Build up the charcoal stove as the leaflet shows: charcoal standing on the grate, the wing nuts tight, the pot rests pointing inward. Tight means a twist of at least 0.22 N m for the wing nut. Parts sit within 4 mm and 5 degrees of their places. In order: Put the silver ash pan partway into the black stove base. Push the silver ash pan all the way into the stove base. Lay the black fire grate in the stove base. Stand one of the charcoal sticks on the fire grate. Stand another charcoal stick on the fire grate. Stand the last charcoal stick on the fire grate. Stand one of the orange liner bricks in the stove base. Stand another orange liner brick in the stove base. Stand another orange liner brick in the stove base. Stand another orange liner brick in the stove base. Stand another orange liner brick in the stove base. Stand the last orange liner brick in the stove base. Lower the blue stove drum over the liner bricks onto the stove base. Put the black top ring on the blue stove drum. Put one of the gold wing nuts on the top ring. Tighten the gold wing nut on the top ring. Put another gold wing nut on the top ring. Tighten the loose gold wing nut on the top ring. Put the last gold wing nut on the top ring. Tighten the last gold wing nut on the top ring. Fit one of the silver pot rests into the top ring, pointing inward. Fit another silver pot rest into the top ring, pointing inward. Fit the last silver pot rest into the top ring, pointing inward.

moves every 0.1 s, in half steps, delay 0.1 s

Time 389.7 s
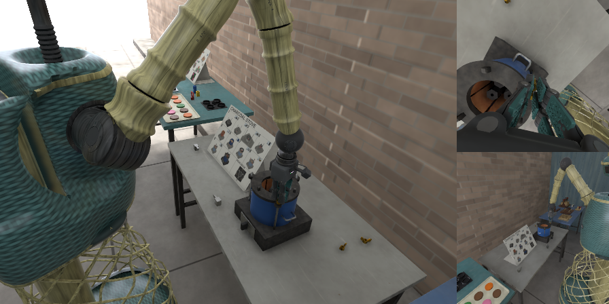C532 R551657439500600500424500435009e511486439

R500500500500608500500
R500500502500566500500
R500498502500524500500
hold
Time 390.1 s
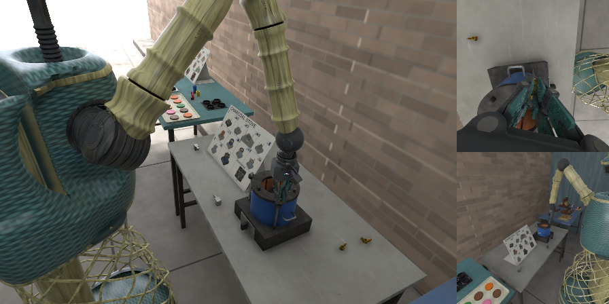C532 R551657439500600500400500493009e508488451

hold
R498500500500448498539
R498500500500398500500
R500500498500382500500
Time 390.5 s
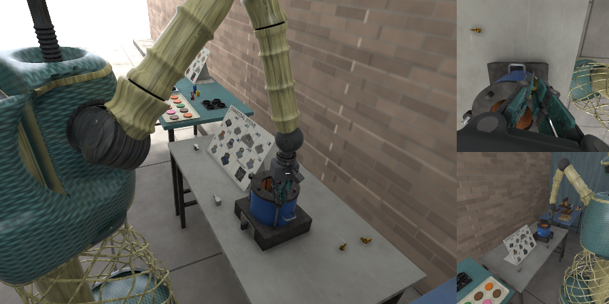C532 R551657440501600500405501468018e508487448

R500500500500382500500
R500498502500382500500
R498498500498384500500
R500500498498384500500
